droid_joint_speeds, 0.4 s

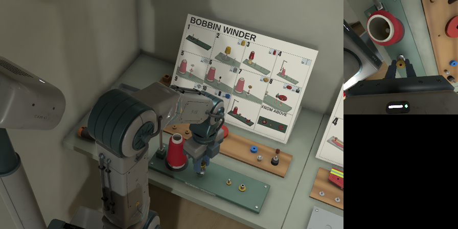R joints 5 -6 -14 136 -2 50 -80, 329 -101 67, 0 0 -100, 88 -47 0, 24. Torso joints 355. Base. Camera -419 -249 1046, 66 21 -72, 31 -95 1

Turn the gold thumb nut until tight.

[0.17, 0.01, 0.15, 0.00, 0.03, 0.01, 2.07, 0.90, 0.000, 0.000, 0.000, 0.000]
